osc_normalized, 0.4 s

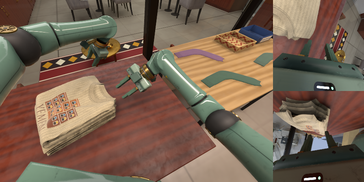R 443 116 159, -37 74 -57, -68 -63 -37, 44. L 610 313 179, 0 56 -83, 67 61 42, 46. Base. Head 8 52. Camera 145 10 556, 61 9 -79, 14 -99 0

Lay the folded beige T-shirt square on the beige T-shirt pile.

[0.032, -0.057, 0.245, -0.268, -0.152, -0.107, 0.13, 0.011, -0.014, 0.252, -0.180, -0.054, -0.070, 0.09, 0.000, 0.000, 0.000, 0.000, 0.000]
